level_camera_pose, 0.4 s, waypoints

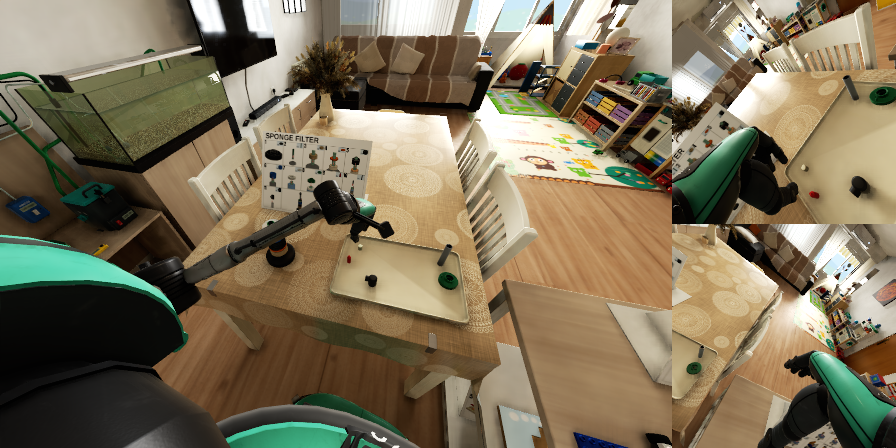R 487 137 165, 0 100 0, 39 0 92, 96, tips 15 -12 123, 21 106 124, 4 106 125, -13 107 122, -28 104 102. L 56 445 408, -2 99 10, -57 7 -82, 17, tips 15 -24 124, 16 -69 125, 6 -43 74, -10 -40 65, -22 -39 59. Base. Head 23 42. Camera 613, -2 71 71, 100 2 0
R622534291500600500539500592096t500500500i500500500m500500500r500500500l500500500 L514611352498599510443507418017t500500500i500500500m500500500r500500500l500500500 B500500500 E500500

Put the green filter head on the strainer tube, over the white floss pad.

L555617343496598520413506452023t500503500i499495501m500500501r500500501
